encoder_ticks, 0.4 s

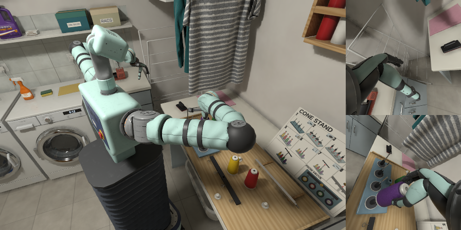R joints 78 83 -78 133 85 -53 50, 390 -174 249, 0 0 -100, 75 66 0, 38, tips 12 9 105, 21 59 106, 5 59 105. L joints 49 117 -55 127 88 -59 79, 382 442 290, 0 0 -100, -94 -34 0, 81, tips 13 10 103, 18 -89 104, 3 -90 105. Torso joints 362. Base. Camera -172 -702 861, 45 66 -60, 80 -60 -6
2931,2991,1165,3563,3018,1447,2612,38,12,9,105,21,59,106,5,59,105,2605,3379,1423,3495,3049,1380,2950,81,13,10,103,18,-89,104,3,-90,105,362,0,0,2048

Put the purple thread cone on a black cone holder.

2877,2967,1153,3555,2930,1470,2633,23,14,28,102,19,50,104,5,51,103,2605,3379,1423,3495,3049,1379,2950,81,13,10,103,18,-89,104,3,-89,105,362,0,0,2048
